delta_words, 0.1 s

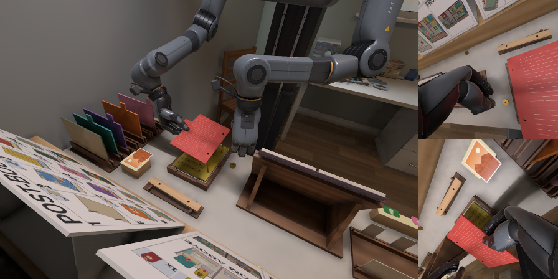R -54 384 509, 86 24 -45, -22 97 11, 0, tips 16 40 123, 24 54 124, 6 53 125, -14 42 56. L 113 372 436, 9 90 43, 0 -43 90, 10, tips 17 -33 124, 25 -60 124, 6 -61 125, -14 -61 121. Base. Camera 513, 5 64 77, 100 -8 0

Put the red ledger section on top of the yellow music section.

R right 7 down 8 near 4 tipaway 0t506534482i499482491m500482489r500499501 L right 0 open 1t500500500i500500500m500501499r500500500
